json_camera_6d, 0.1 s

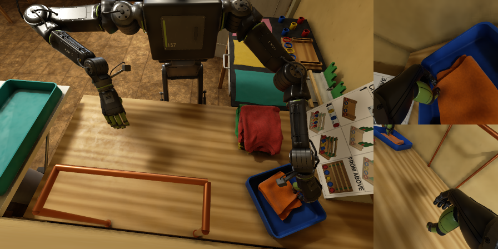R -260 -26 785, 11 56 82, 33 76 -56, 50, tips 15 14 124, 21 79 125, 4 80 125, -13 80 121, -27 82 110. L 441 276 749, 7 42 90, -57 -73 38, 0, tips 15 -42 121, 17 -55 122, 6 -44 68, -10 -40 60, -21 -40 54. Base. Camera 812, 0 -52 -86
{"right": {"position": [-0.260, -0.026, 0.785], "rotation": [0.939, -0.330, 0.100, 0.327, 0.762, -0.559], "gripper": 0.050, "thumb": [0.015, 0.014, 0.124], "index": [0.021, 0.079, 0.125], "middle": [0.004, 0.080, 0.125], "ring": [-0.013, 0.080, 0.121], "little": [-0.027, 0.082, 0.110]}, "left": {"position": [0.441, 0.276, 0.749], "rotation": [-0.816, 0.545, -0.192, -0.574, -0.725, 0.381], "gripper": 0.000, "thumb": [0.015, -0.042, 0.121], "index": [0.017, -0.055, 0.122], "middle": [0.006, -0.044, 0.068], "ring": [-0.010, -0.040, 0.060], "little": [-0.021, -0.040, 0.054]}, "base": [0.000, 0.000, 0.000]}

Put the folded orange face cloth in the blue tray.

{"right": {"position": [-0.260, -0.026, 0.785], "rotation": [0.939, -0.330, 0.100, 0.327, 0.763, -0.558], "gripper": 0.050, "thumb": [0.015, 0.014, 0.124], "index": [0.021, 0.079, 0.125], "middle": [0.004, 0.080, 0.125], "ring": [-0.013, 0.080, 0.121], "little": [-0.027, 0.082, 0.109]}, "left": {"position": [0.440, 0.275, 0.750], "rotation": [-0.816, 0.546, -0.192, -0.574, -0.725, 0.380], "gripper": 0.000, "thumb": [0.019, -0.061, 0.112], "index": [0.021, -0.035, 0.113], "middle": [0.006, -0.044, 0.066], "ring": [-0.010, -0.040, 0.058], "little": [-0.021, -0.040, 0.052]}, "base": [0.000, 0.000, 0.000]}
